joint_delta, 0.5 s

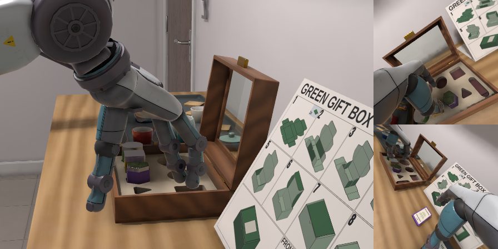R joints 95 88 -49 99 105 -69 -22, 647 -565 164, 0 0 -100, 85 53 0, 119, tips 21 -14 152, 30 130 154, 6 130 155. L joints 135 15 -96 109 63 -87 98, 678 -160 118, 1 -2 -100, -100 -2 -1, 30, tips 21 -23 153, 22 -93 155, 8 -54 93. Torso joints 359. Base. Camera 582 -1235 423, 17 95 -26, 98 -17 1

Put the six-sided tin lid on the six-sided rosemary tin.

R501499501500499498501500t500500500i500500500m500500500 L506610491548500507477499t500500500i499500500m500500499 T499 B500500500
